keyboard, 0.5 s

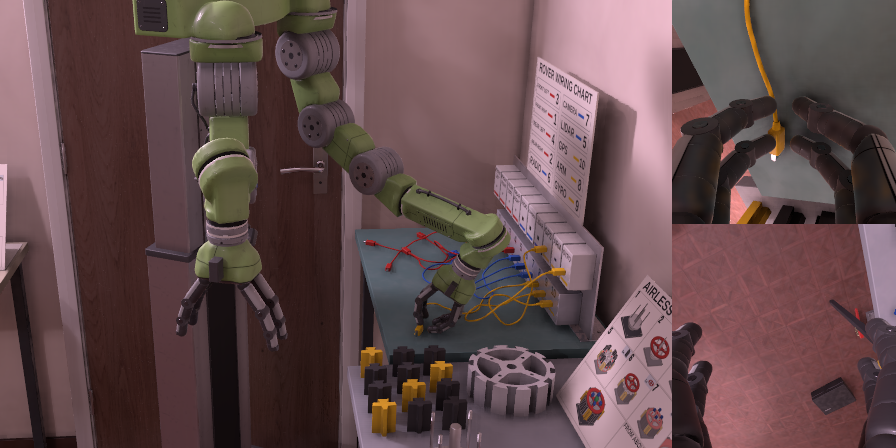R -153 621 1141, 0 100 0, 96 0 -29, 126, tips 18 -74 147, 18 74 147, -18 74 147, -18 -74 147. L 217 895 1694, -43 89 17, 82 46 -34, 11, tips 19 14 147, 18 -14 147, -18 -14 147, -18 14 147. Base. Camera 918, 0 37 93, 100 -1 0

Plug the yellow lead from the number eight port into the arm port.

L> a7 f1 w3 j1
